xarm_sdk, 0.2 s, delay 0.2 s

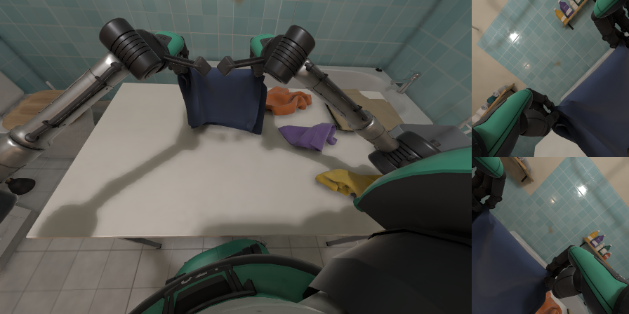R 542 -252 219, 43 -23 -88, 88 -14 46, 0, tips 15 41 123, 22 54 126, 4 53 128, -13 47 122, -27 49 109. L 608 -48 216, 47 -7 -88, -79 41 -45, 0, tips 28 -52 119, 26 -66 126, 6 -42 121, -12 -51 121, -28 -52 109. Base. Head -20 49. Camera 132 -27 468, 51 -23 -83, -34 -94 5
right.set_servo_cartesian([541.8, -252.1, 218.6, 152.1, 7.9, 76.7])
right.set_gripper_position(0)
right.move_thumb(14.5, 41.1, 122.8)
right.move_index(21.9, 54.1, 126.4)
right.move_middle(4.1, 52.8, 127.8)
right.move_ring(-12.8, 47.4, 121.9)
right.move_little(-27.3, 49.3, 109.3)
left.set_servo_cartesian([607.6, -47.7, 215.5, -152.7, 8.1, -113.4])
left.set_gripper_position(0)
left.move_thumb(27.6, -51.9, 119.5)
left.move_index(25.6, -65.7, 126.3)
left.move_middle(5.7, -41.9, 121.2)
left.move_ring(-12.2, -50.7, 121.1)
left.move_little(-27.8, -52.2, 109.2)
base.move(0.0, 0.0, 0.0)
head.move(-20.2, 48.8)

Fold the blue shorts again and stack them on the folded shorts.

right.set_servo_cartesian([564.9, -259.8, 241.4, 147.3, 8.1, 76.0])
right.move_thumb(20.7, 79.1, 99.9)
right.move_index(18.6, 27.8, 113.0)
right.move_middle(5.1, 35.0, 117.7)
right.move_ring(-12.7, 48.0, 121.9)
right.move_little(-27.1, 48.8, 109.3)
left.set_servo_cartesian([630.7, -55.8, 238.1, -148.4, 8.3, -112.8])
left.move_thumb(21.1, -79.5, 100.6)
left.move_index(19.8, -39.4, 115.8)
left.move_middle(5.0, -38.9, 119.3)
left.move_little(-27.7, -52.2, 109.3)
base.move(-0.1, -0.1, 0.0)
